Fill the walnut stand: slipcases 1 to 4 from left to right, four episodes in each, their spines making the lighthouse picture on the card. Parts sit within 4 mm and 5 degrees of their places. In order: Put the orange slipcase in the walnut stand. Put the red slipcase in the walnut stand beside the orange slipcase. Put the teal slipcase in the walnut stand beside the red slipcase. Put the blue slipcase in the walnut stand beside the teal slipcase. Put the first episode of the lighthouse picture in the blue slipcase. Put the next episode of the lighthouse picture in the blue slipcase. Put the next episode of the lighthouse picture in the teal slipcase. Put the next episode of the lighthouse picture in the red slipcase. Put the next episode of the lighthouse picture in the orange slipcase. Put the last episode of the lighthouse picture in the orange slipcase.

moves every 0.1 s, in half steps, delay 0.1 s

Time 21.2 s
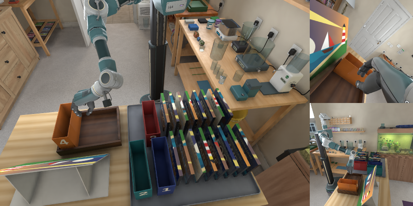C549 R428643360476597495405476479016t515531624i523562626m507562626r490540565l478540558e440567441

R626498513505504483500r500500501e543498474
R626500513505504483500
R627498511502504484500
R627498511502504484500
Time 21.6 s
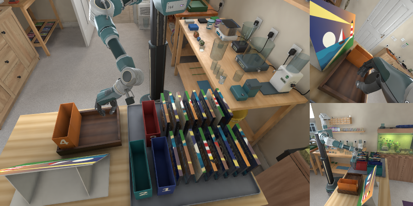C549 R454643362488599498403488481016t515531624i523562626m507562626r490540566l479539560e448566436

R626500513503504482500
R626500513503504482500
R624500512502504484500
R624500512501502486500
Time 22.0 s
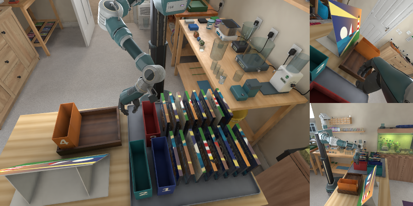C549 R479643364499600500401499484016t515531624i523562626m507562626r490540566l479539560e458567431

R616500511501502487500
R595498509499502491500
R567498509
R536498506
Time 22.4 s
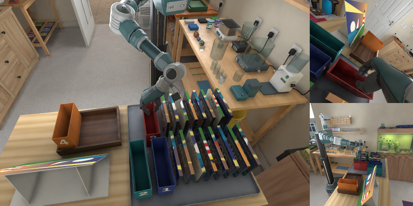C549 R502644365508600500401508486016t515531624i523562626m507562626r490540566l479539560e470569428

R513498505
hold
hold
hold
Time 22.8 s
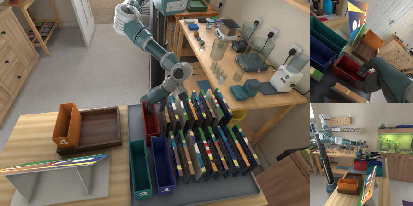C549 R507644366508600500401508486016t515531624i523562626m507562626r490540566l479539560e473569427

hold
hold
R502500501
hold
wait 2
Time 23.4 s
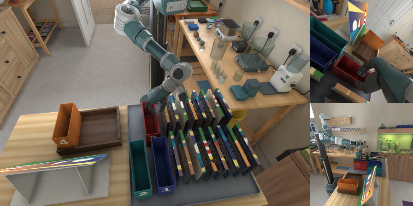C549 R507644365508600500401508486016t515531624i523562626m507562626r490540566l479539560e474569427

R502506505502500501500
R502518505
R502536505
R502548505
R500546504
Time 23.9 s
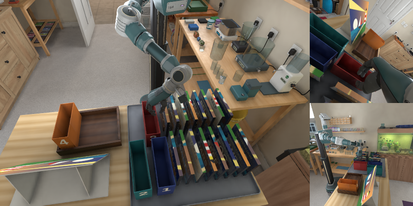C549 R507647366508600501401508486016t515531624i523562626m507562626r490540566l479539560e475571427

R500534504499500502500
R500518504
R503508503
R501502503
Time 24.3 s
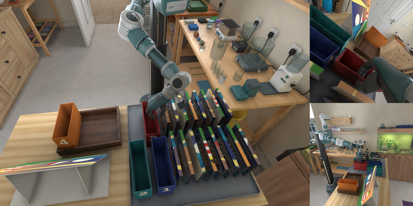C549 R507655366507600501401507486016t515531624i523562626m507562626r490540566l479539560e477575427

hold
hold
hold
Rt500505500i500494500m500494500
hold
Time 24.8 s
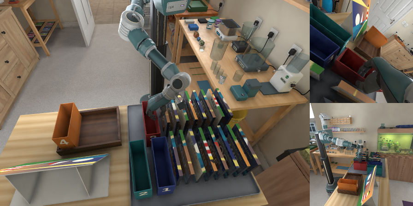C549 R507656366507600501401507486016t515531624i523562626m507562626r490540566l479539560e477576427

Rt500505500i500494500m500494500
Rt500505500i500494500m500494500
R501498503t500505500i500494499m500494499
Rt500505500i500495499
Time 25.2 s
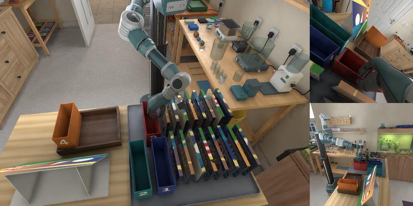C549 R507656366507600501401507486003t515537624i524555626m507555626r490540566l479539560e477576427

R503496503499500508500t500505498i499496498
R506492502496498522500t502517493i498491497m499492496r500500497l500500498
R509486504493498534500t503527487i496487494m498487492
R511478504493500540500t504529486i496485493m498486491l501500497
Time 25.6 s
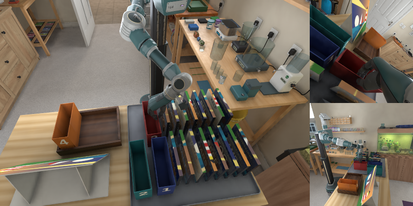C549 R507655366501600500401501485000t515539624i524552626m507553626r490540566l479539559e480576427

R509466506494500538500i496484493m498485492r500500497
R507450503494500532500t504527487l501501497
R488442504496500522500m498485491r500500497
R458444503i493486494m495484490r500500497l500500498
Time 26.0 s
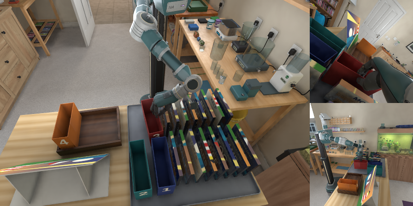C549 R508649366476597496404476486000t516540624i527551625m509553626r491540562l479539556e491575427

R419456503i493488495m495483490l500500498
R391472505t505527487i494487494r499500497l500500498
R376486505499498502500
R372492504497496501500i495485493r500501498l500501498
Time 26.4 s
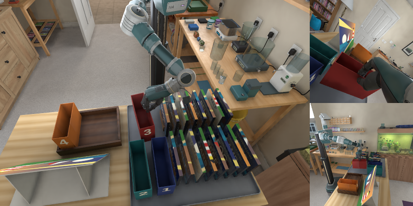C549 R494641366472596495405472486000t515540624i525551626m509553626r491540559l479540553e478569426

R374494504497496501500
R374496504497496501500
R373498500497496503500r499501499l500501499
R372498497
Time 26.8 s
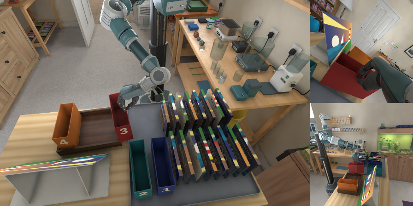C549 R468640366472596493406471484000t515540624i524551626m509553626r491541557l479541551e458565431

R373496495497498503500
R378496493t505527487m496483490r500502499
R393496493497498501500
R419496494
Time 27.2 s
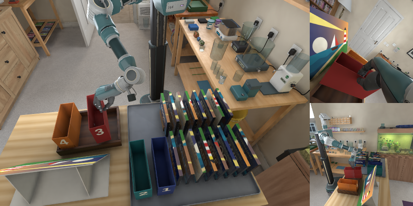C549 R442640365471595491406469483000t515540624i524551626m508553626r490542556l478542551e444564438

R449496497
R478496500
hold
hold
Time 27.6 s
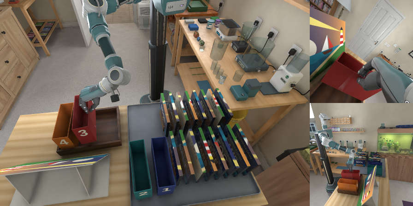C549 R430640363471595490406469482000t515540624i524552626m506553626r490543555l478542551e439564441

hold
R485504505497506501500
R470510505493510502500
R466510504493512502500e505508498
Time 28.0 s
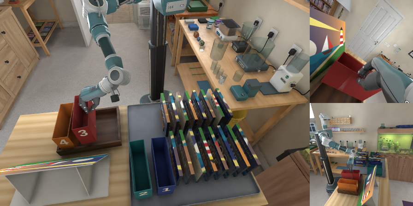C549 R429641363470595490406469483000t515540624i524552626m506553626r490543555l478542551e439564441

R473506504496508500500e506502496
R485508505
R496516509
R501516513
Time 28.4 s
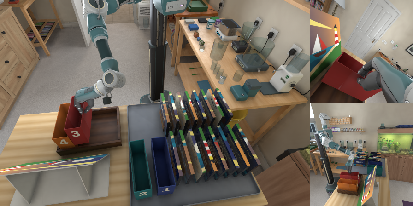C549 R423643363470595489406468490000t515540624i524552626m506553626r490543555l478542551e440565441

R499510513
R499512508
R501518503502500501500
R500524494506500502500
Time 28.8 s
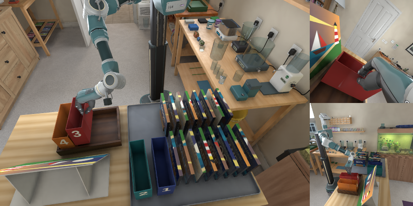C549 R423647365469595489406468490000t515540624i524552626m506553626r490543555l478542551e439566441

R498528489508500501500
R499526491508500501500
R501518496
R502508501502500501500
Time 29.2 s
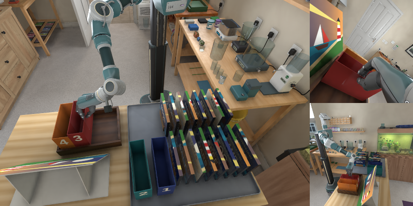C549 R423653363469595494406469489000t515540624i524552626m506553626r490543555l478542551e445570438

R500504504
hold
hold
hold
